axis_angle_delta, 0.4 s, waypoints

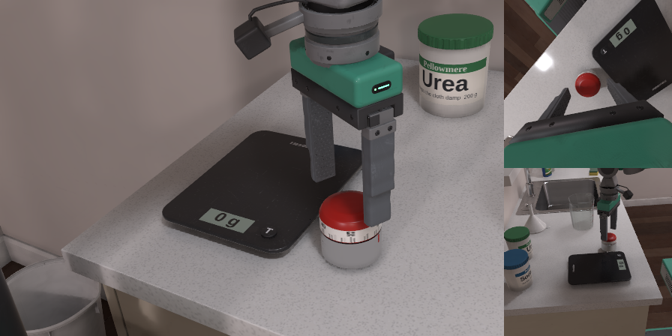R 197 413 990, 0 1 -100, -87 50 0, 83. Camera 453 -80 1359, -51 68 -52, 83 54 -11

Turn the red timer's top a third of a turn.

position: -0.1 0.0 -2.9
